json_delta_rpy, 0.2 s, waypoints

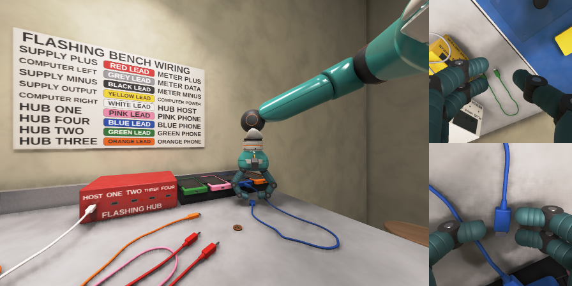R 387 -453 20, 0 0 -100, 80 60 0, 25, tips 0 -22 129, 12 20 131, -12 21 130. L 336 436 235, 19 9 -98, -45 90 0, 24, tips 0 21 146, 12 -20 147, -12 -20 147. Base. Head -45 0. Camera 163 -64 189, 71 -71 0, -71 -71 0

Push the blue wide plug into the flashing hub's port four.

{"right": {"position": {"x": 0.8, "y": 2.3, "z": -9.7}, "rotation": {"roll": 0.0, "pitch": -0.6, "yaw": -0.5}, "thumb": {"thumb_x": 0.0, "thumb_y": 0.1, "thumb_z": 0.0}, "index": {"index_x": 0.0, "index_y": 0.1, "index_z": -0.1}, "middle": {"middle_x": 0.0, "middle_y": 0.5, "middle_z": 0.3}}, "left": {"position": {"x": 0.1, "y": -0.1, "z": -0.1}, "thumb": {"thumb_x": 0.0, "thumb_y": 0.3, "thumb_z": 0.1}, "index": {"index_x": 0.0, "index_y": 0.6, "index_z": -0.5}, "middle": {"middle_x": 0.0, "middle_y": 0.1, "middle_z": 0.1}}, "base": {"forward": 0.2, "left": -0.1, "turn_left": 0.0}}
